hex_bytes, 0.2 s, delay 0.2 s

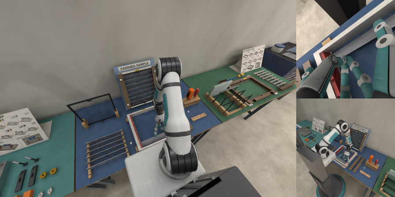R 134 867 387, 24 79 -57, -31 62 72, 0, tips 0 -4 145, 92 -30 143, 6 4 149, -6 4 149, -92 -30 144. Base. Camera 922, 0 77 64, 100 0 0

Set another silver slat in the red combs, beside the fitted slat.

8537BF741800800800E8380071484A8887D37AB88E8C28487658CE84B7927DA7B4800800800
